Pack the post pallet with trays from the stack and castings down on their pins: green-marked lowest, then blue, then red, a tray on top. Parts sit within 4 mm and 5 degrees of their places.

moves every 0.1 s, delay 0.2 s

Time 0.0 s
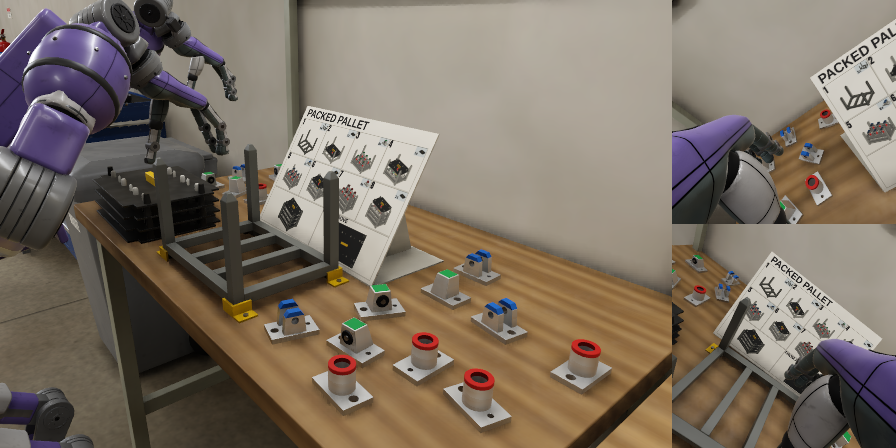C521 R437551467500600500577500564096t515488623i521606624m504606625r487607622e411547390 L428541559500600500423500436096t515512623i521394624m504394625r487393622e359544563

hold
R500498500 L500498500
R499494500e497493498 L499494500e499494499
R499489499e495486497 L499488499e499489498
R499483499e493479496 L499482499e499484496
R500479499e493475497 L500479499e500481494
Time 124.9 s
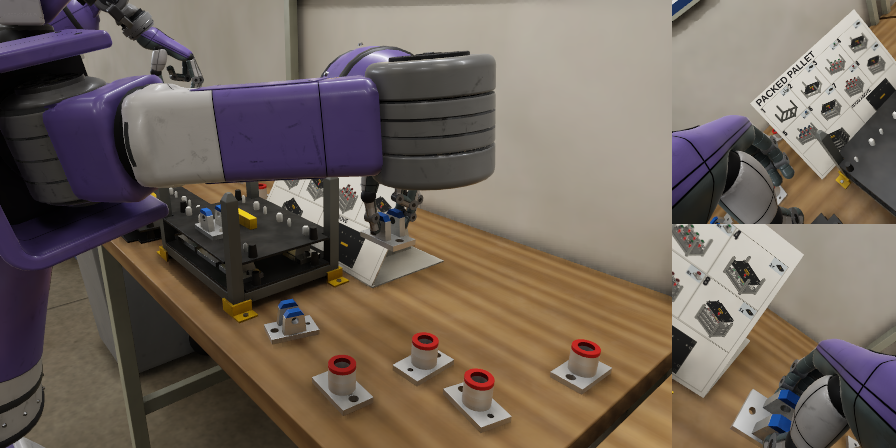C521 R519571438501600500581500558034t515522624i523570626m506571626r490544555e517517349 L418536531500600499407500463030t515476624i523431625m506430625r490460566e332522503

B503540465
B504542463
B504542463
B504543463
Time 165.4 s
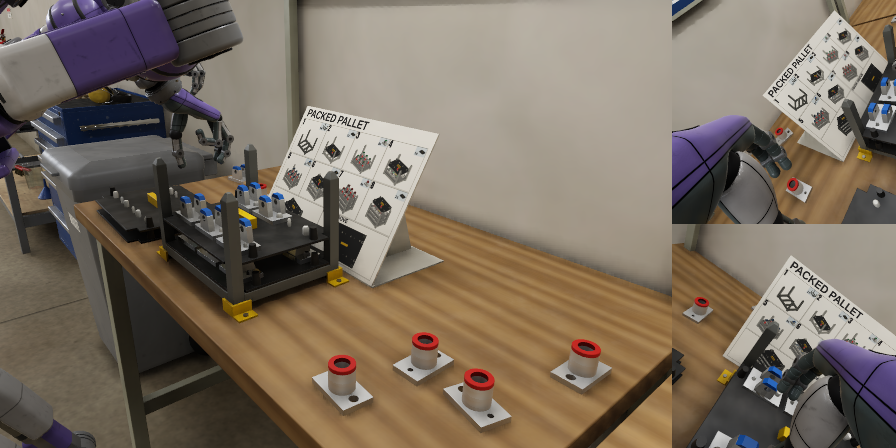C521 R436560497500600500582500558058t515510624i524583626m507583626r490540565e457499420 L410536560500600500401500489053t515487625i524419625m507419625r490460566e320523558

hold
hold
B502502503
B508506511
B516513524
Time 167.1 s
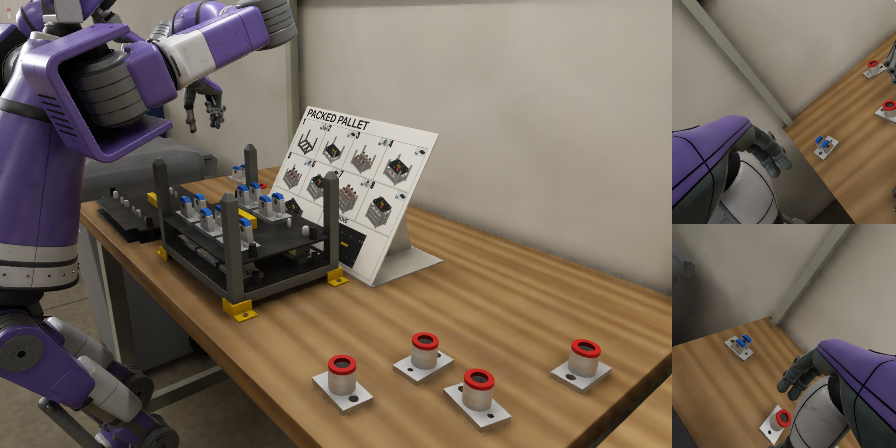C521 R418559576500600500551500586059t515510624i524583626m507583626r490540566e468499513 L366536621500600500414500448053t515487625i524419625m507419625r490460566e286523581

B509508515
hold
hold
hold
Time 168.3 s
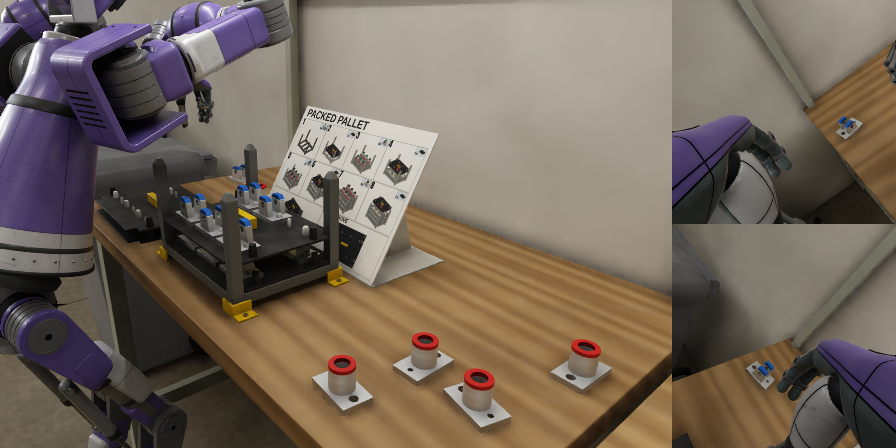C521 R410559590500600500543500590059t515510624i524583626m507583626r490540566e465499532 L354536630500600500419500441053t515487625i524419625m507419625r490460566e278523584

R511519525500505500500
R515526536500507500500
R517531541500507500500e490520515
R518532543500507500500
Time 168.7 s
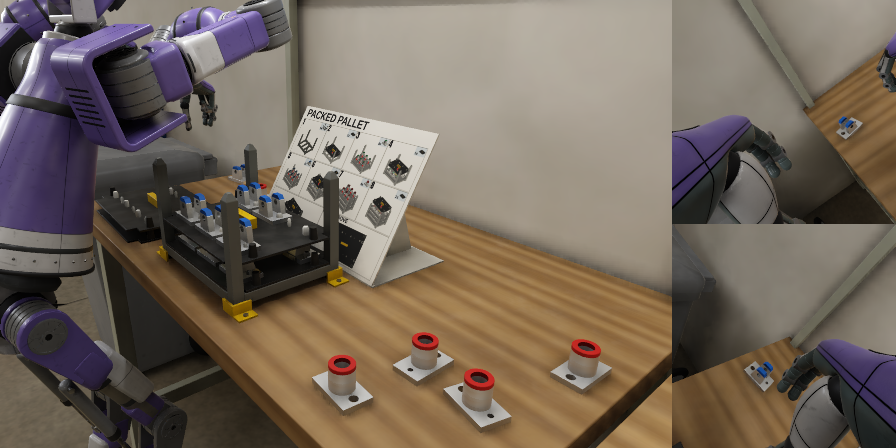C521 R412562595501600500546500589059t515510624i524583626m507583626r490540566e464502534 L354536630500600500419500441053t515487625i524419625m507419625r490460566e278523584

R518531542501508500500
R518531543501508500500
R518532544501508500500
R516530542502507500500e479541516
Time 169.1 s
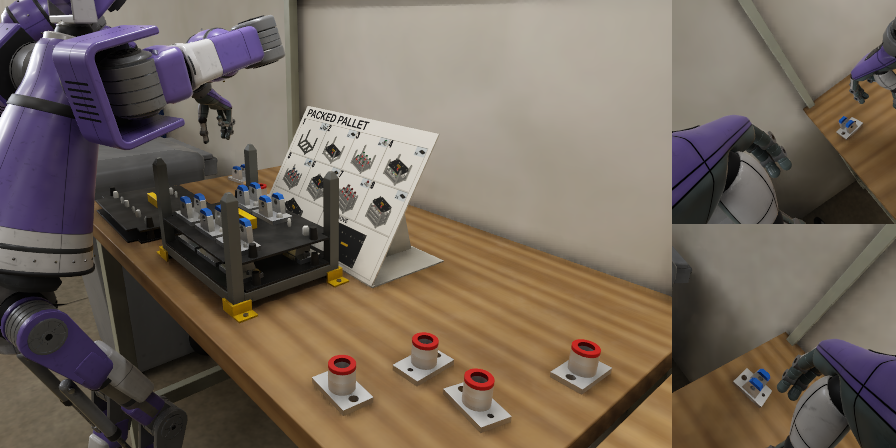C521 R419575612500600499555501583059t515510624i524583626m507583626r490540566e459511540 L354536630500600500419500441053t515487625i524419625m507419625r490460566e278523584

R515528538502507500500e478547513
R514525532501506500500e477541510
R510518523501504500500e479527507
R505510513e487515504
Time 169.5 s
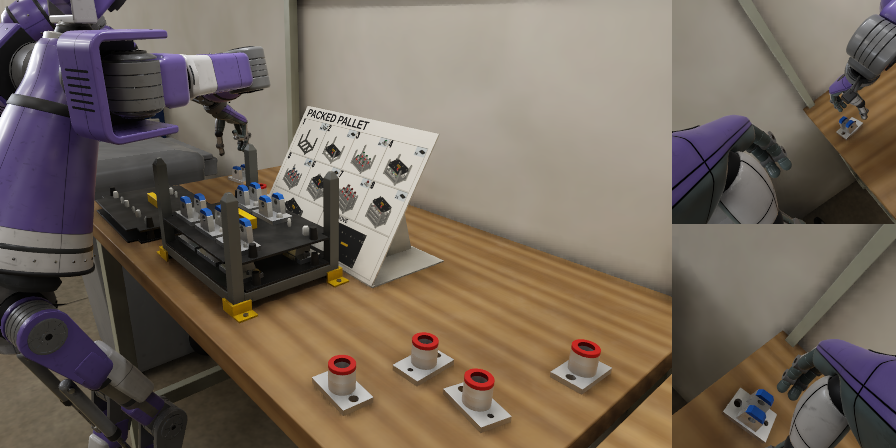C521 R426588629500600499564501577059t515510624i524583626m507583626r490540566e450527547 L354536630500600500419500441053t515487625i524419625m507419625r490460566e278523584

hold
R500500501
hold
R500502500
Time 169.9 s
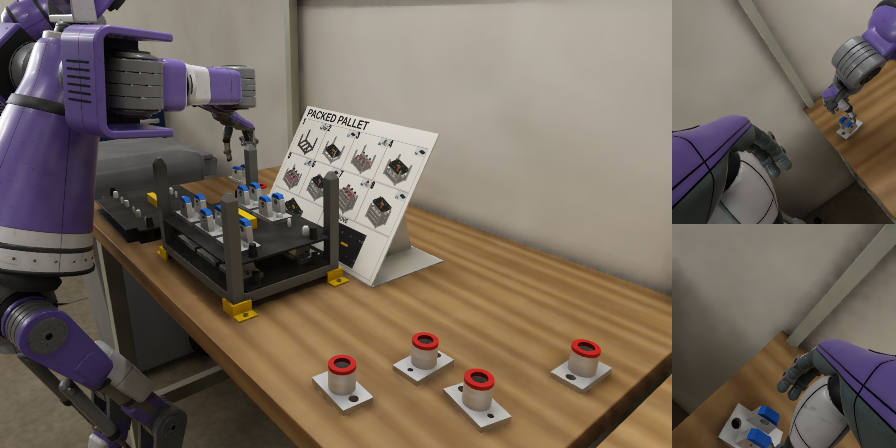C521 R429593636500600499567501575059t515510624i524583626m507583626r490540566e444534549 L354536630500600500419500441053t515487625i524419625m507419625r490460566e278523584

R500512500
R501523501501501499500e495520499
R501526501
R500524500
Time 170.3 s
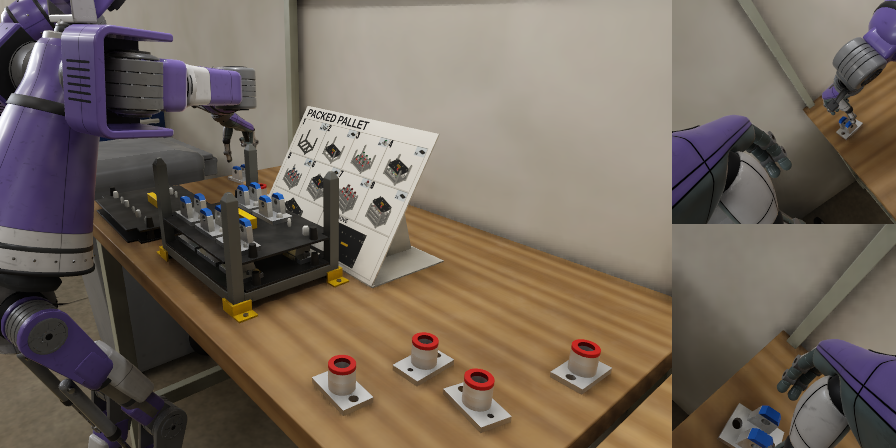C521 R429594636500600500566500575059t515510624i524583626m507583626r490540566e444535549 L354536630500600500419500441053t515487625i524419625m507419625r490460566e278523584

R500516500
R500511500
R500505500
hold
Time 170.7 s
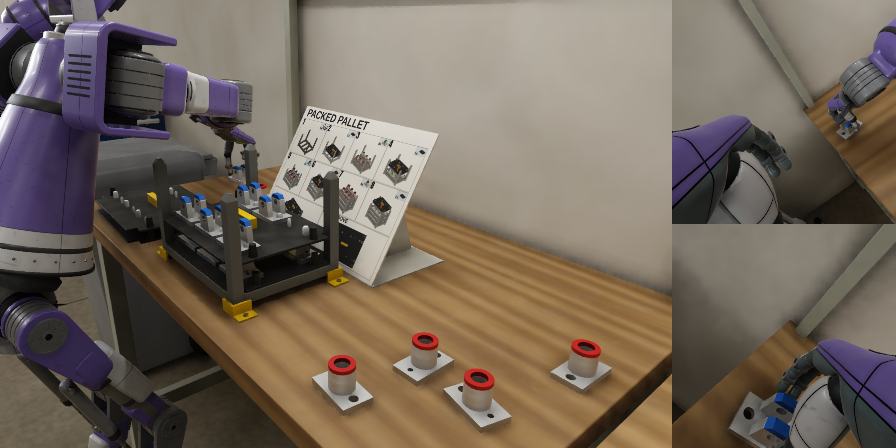C521 R429604636501600501567499574059t515510624i524583626m507583626r490540566e442542548 L354536630500600500419500441053t515487625i524419625m507419625r490460566e278523584

hold
R500500500
Rt500503500i500498500m499496500
Rt500509500i500492500m499491500
Rt500512500i500488500m500487500
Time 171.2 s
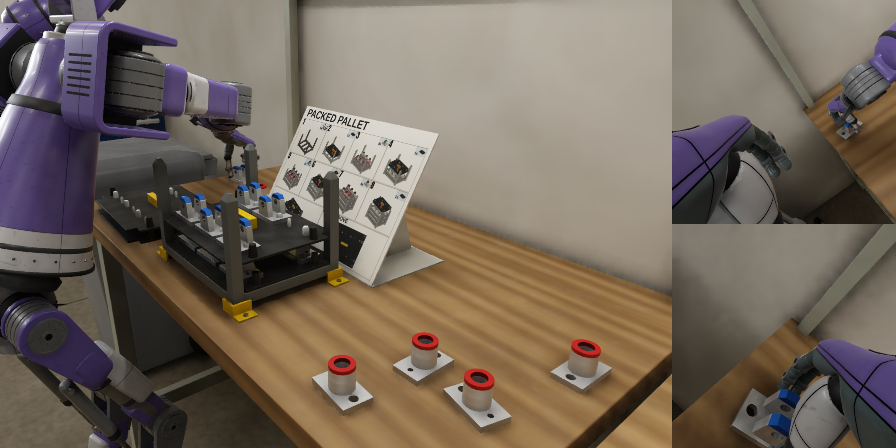C521 R429605636501600501567499574059t515510624i524583626m507583626r490540566e442543548 L354536630500600500419500441053t515487625i524419625m507419625r490460566e278523584

Rt500511500i500488500m500488499
Rt500510500i500494500m500494500
Rt500499500i500497500m500498499
Rt501514497i499493498m500492497r500500499
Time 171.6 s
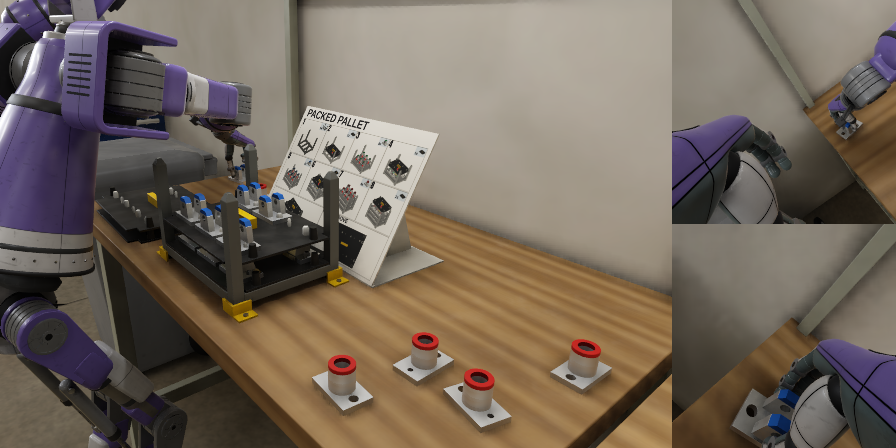C521 R429605636501600501567499574037t515519625i524572626m506571626r490540566e442543548 L354536630500600500419500441053t515487625i524419625m507419625r490460566e278523584

Rt502529491i498485496m499484494r500500497
Rt504541485i498480494m499480492
Rt504539485i498481494r500500497
R500498500t504540484i498479493m499478491r500500497
R501489498
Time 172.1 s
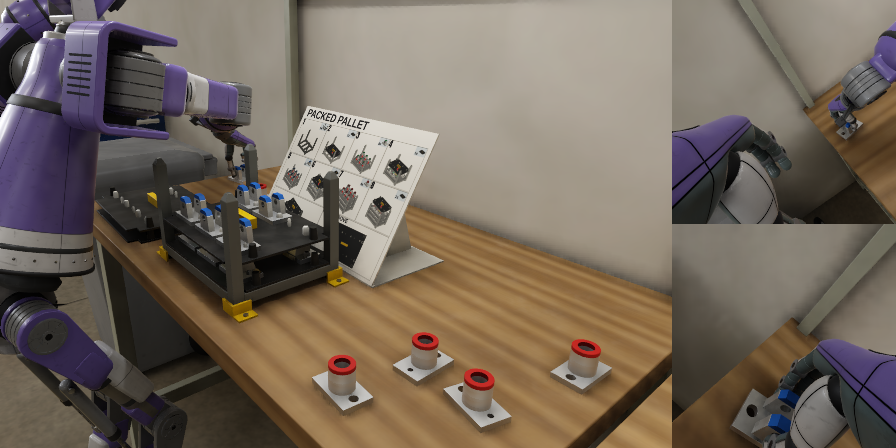C521 R429605636501600501567499574034t515521624i524570625m506570625r490540563e441543548 L354536630500600500419500441053t515487625i524419625m507419625r490460566e278523584

R503478496500498500500t504538485i497479494m499479492r500500497
R506472490500492500500t503536487i497481495m499480493r500501497
R509474484500486500500t503533488i497483495m500482493
R512476479500482500500t502530490i498484495m500483494r500501497
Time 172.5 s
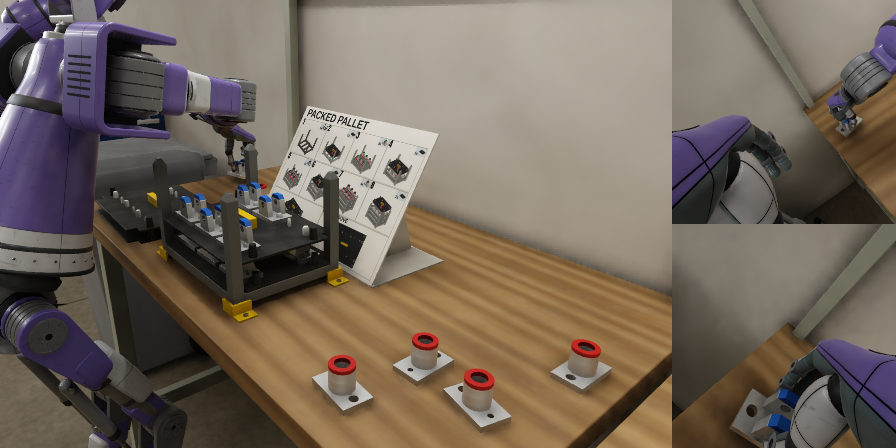C521 R430600635501600501566499576034t515522624i524570625m506570625r490541560e444541548 L354536630500600500419500441053t515487625i524419625m507419625r490460566e278523584

R513480476499481500500t502527492i499485496m500485495e541487476
R514482475499481501500t502525493i499487497m499486495r500501498e539487474
R515484474499481501500t502525493e537489471
R516485473500481500500t502524494i498488497m499487496r500501499e534491470
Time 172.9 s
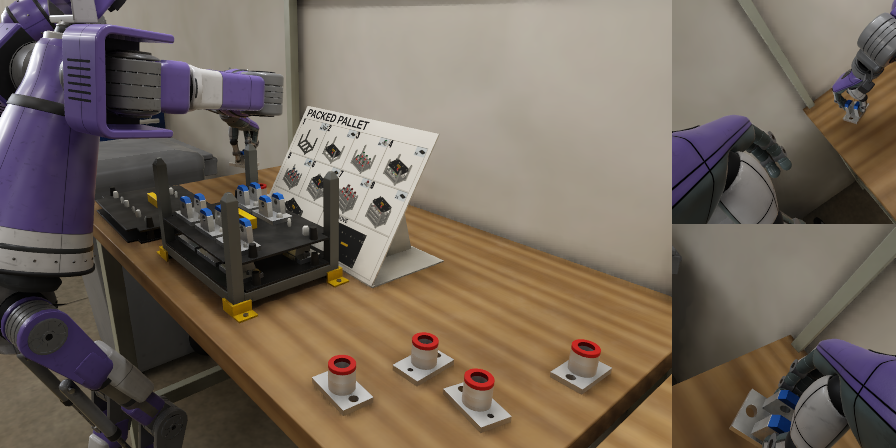C521 R434591626501600501545499589034t515521624i524570625m507570626r490542556e460536540 L354536630500600500419500441053t515487625i524419625m507419625r490460566e278523584

R515486473500481500500
R515486473499481500500t502527492i498486496m499486495
R514486474499481501500t502529491m499485494
R515485473500481501500t503531490i499485496m499484494
